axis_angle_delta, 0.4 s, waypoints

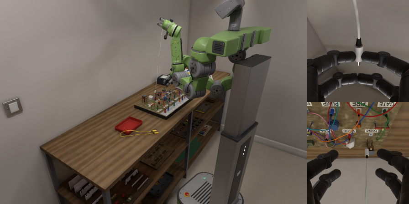R 528 -16 253, 56 12 -82, -21 98 0, 60, tips 18 -38 147, 18 38 146, -18 38 146, -18 -38 146. L 600 -36 705, 86 -50 9, 44 83 34, 6, tips 19 12 130, 18 -11 130, -18 -7 129, -18 7 128. Base. Camera -562 1172 921, 65 -61 -47, -69 -73 0

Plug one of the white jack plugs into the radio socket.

right position: -0.1 0.1 0.0; rotation: -0.58 0.58 -0.57 0.3; gripper: 6.0; thumb: 0.0 -0.1 0.0; index: 0.0 0.0 0.0; middle: 0.0 0.0 0.0; ring: 0.0 0.0 0.0
left position: -0.1 0.1 0.0; gripper: 0.0; thumb: 0.0 -0.4 -0.2; index: 0.0 0.7 -0.4; middle: 0.0 0.1 -0.1; ring: 0.0 -0.1 -0.1
base: 0.0 0.0 0.1
